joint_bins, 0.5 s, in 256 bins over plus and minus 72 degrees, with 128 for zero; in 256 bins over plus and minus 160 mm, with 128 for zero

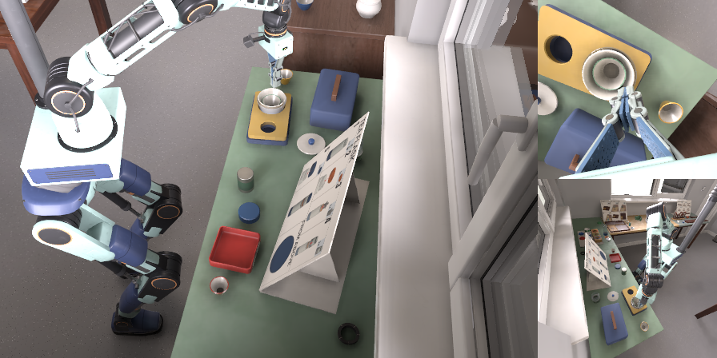R joints -3 53 39 83 -38 57 24, 542 267 99, 1 0 -100, -46 89 0, 0. Torso joints 307. Base. Camera 400 -955 1152, 6 62 -78, 99 -10 0

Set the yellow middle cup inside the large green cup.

107 148 126 88 126 141 118 0 128 128 128 128
